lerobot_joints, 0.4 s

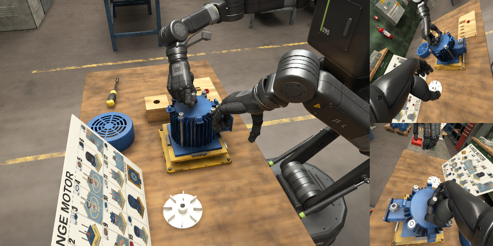R joints 85 7 -85 47 118 -65 -33, 554 58 191, -30 11 -95, 34 94 0, 13, tips 17 28 106, 17 67 107, 6 44 66, -10 42 59, -22 40 54. L joints 53 49 -24 94 82 -91 -27, 498 289 263, 0 0 -100, -57 82 0, 59, tips 15 -10 125, 21 -84 126, 4 -84 125, -13 -85 122, -28 -87 109. Torso joints 306. Base. Camera 720 756 702, -15 -76 -64, -98 20 -1
{"right_j1.pos": 84.5, "right_j2.pos": 7.4, "right_j3.pos": -85.2, "right_j4.pos": 47.3, "right_j5.pos": 117.5, "right_j6.pos": -65.4, "right_j7.pos": -32.7, "right_grip.pos": 13, "right_thumb_x.pos": 17.2, "right_thumb_y.pos": 27.8, "right_thumb_z.pos": 106.0, "right_index_x.pos": 17.3, "right_index_y.pos": 67.0, "right_index_z.pos": 107.1, "right_middle_x.pos": 6.4, "right_middle_y.pos": 44.0, "right_middle_z.pos": 66.5, "right_ring_x.pos": -10.2, "right_ring_y.pos": 41.7, "right_ring_z.pos": 59.2, "right_little_x.pos": -21.9, "right_little_y.pos": 40.2, "right_little_z.pos": 54.0, "left_j1.pos": 52.9, "left_j2.pos": 48.7, "left_j3.pos": -23.6, "left_j4.pos": 94.2, "left_j5.pos": 82.2, "left_j6.pos": -90.9, "left_j7.pos": -26.8, "left_grip.pos": 62, "left_thumb_x.pos": 14.9, "left_thumb_y.pos": -9.8, "left_thumb_z.pos": 124.6, "left_index_x.pos": 20.8, "left_index_y.pos": -84.1, "left_index_z.pos": 125.7, "left_middle_x.pos": 4.0, "left_middle_y.pos": -84.2, "left_middle_z.pos": 125.4, "left_ring_x.pos": -12.7, "left_ring_y.pos": -85.1, "left_ring_z.pos": 121.5, "left_little_x.pos": -27.8, "left_little_y.pos": -87.2, "left_little_z.pos": 108.8, "t1.pos": 305.7, "forward.pos": 0.0, "left.pos": 0.0, "turn_left.pos": 0.0}

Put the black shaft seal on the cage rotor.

{"right_j1.pos": 83.3, "right_j2.pos": 6.8, "right_j3.pos": -84.5, "right_j4.pos": 45.0, "right_j5.pos": 118.1, "right_j6.pos": -66.1, "right_j7.pos": -34.3, "right_grip.pos": 9, "right_thumb_x.pos": 17.4, "right_thumb_y.pos": 30.1, "right_thumb_z.pos": 105.4, "right_index_x.pos": 17.5, "right_index_y.pos": 64.7, "right_index_z.pos": 106.3, "right_middle_x.pos": 6.4, "right_middle_y.pos": 44.0, "right_middle_z.pos": 67.5, "right_ring_x.pos": -10.2, "right_ring_y.pos": 41.7, "right_ring_z.pos": 60.2, "right_little_x.pos": -21.5, "right_little_y.pos": 40.2, "right_little_z.pos": 54.1, "left_j1.pos": 52.9, "left_j2.pos": 48.7, "left_j3.pos": -23.7, "left_j4.pos": 94.1, "left_j5.pos": 82.2, "left_j6.pos": -91.0, "left_j7.pos": -26.9, "left_grip.pos": 62, "left_thumb_x.pos": 15.0, "left_thumb_y.pos": -9.5, "left_thumb_z.pos": 124.6, "left_index_x.pos": 20.8, "left_index_y.pos": -84.1, "left_index_z.pos": 125.6, "left_middle_x.pos": 4.4, "left_middle_y.pos": -84.2, "left_middle_z.pos": 125.4, "left_ring_x.pos": -12.8, "left_ring_y.pos": -85.2, "left_ring_z.pos": 121.6, "left_little_x.pos": -27.8, "left_little_y.pos": -87.3, "left_little_z.pos": 108.8, "t1.pos": 305.7, "forward.pos": -0.1, "left.pos": 0.0, "turn_left.pos": 0.0}
